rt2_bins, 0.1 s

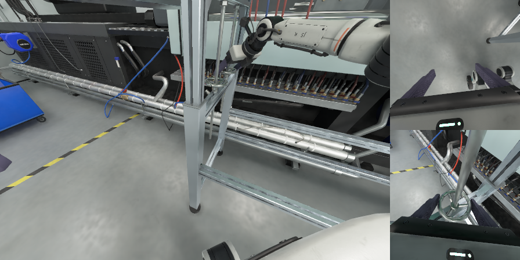R 743 -396 802, 73 8 -68, 11 -99 1, 96. L 416 348 789, 0 0 -100, 0 -100 0, 128. Camera 150 -28 1001, 72 -25 -65, -33 -94 0

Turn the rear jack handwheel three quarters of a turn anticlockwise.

0 128 129 128 128 128 147 86 128 128 128 128 128 128 0
